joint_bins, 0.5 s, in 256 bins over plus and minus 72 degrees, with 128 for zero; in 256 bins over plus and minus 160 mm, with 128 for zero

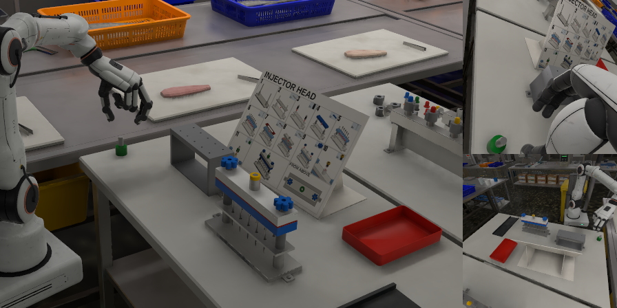R joints -36 -3 109 -64 86 69, 516 166 990, 0 -1 -100, 70 -72 1, 59, tips 22 26 176, 33 106 177, 9 107 177, -14 57 93, -30 56 84. Torso joints 383. Base. Camera -518 -1332 1811, 62 63 -46, 72 -69 4

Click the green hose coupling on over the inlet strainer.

123 136 128 128 124 139 119 127 119 130 128 133 129 128 133 130 128 128 131 128 128 131 128 128 128 128
